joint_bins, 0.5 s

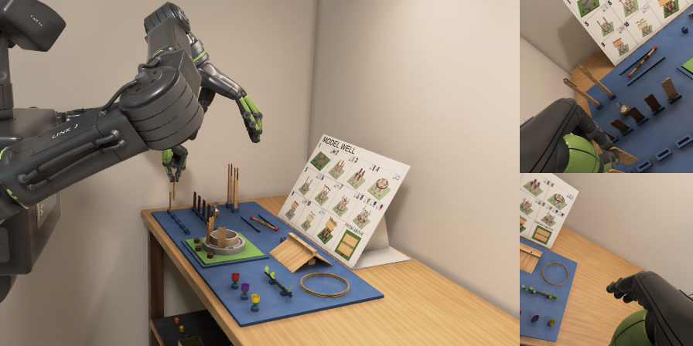R joints 117 15 -72 98 -98 106 -100, 426 9 393, 0 0 -100, 100 0 0, 96, tips 15 -12 123, 21 106 124, 4 106 125, -13 107 122, -28 104 102. L joints 113 112 -105 104 78 -62 9, 338 595 140, 0 0 -100, -96 -27 0, 0, tips 15 -39 125, 17 -52 126, 7 -43 67, -9 -41 60, -21 -40 54. Torso joints 403. Base. Camera 330 -1023 601, 16 95 -26, 99 -15 4

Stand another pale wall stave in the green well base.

127 128 127 130 127 127 129 255 128 128 128 128 128 128 128 128 128 128 128 128 128 128 128 140 111 127 139 144 118 117 0 128 128 128 128 128 128 128 128 128 128 128 128 128 128 128 131 128 128 128
